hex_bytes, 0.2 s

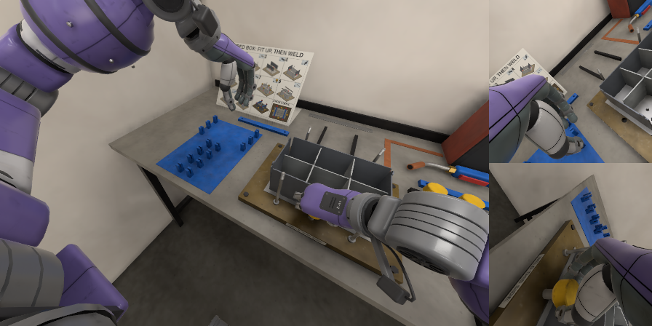R 173 365 202, 30 85 43, -86 4 51, 36, tips 15 20 124, 23 71 126, 6 71 125, -11 43 56. L -14 181 378, 0 100 1, -74 1 -67, 21, tips 15 -28 124, 21 -65 125, 3 -65 125, -12 -65 121. Base. Camera 431, 0 71 70, 100 0 0

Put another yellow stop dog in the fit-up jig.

800800800800800800C83800800800800800800800800800800800800800800800800800800C5C800800800800800800800800800800800800800800800
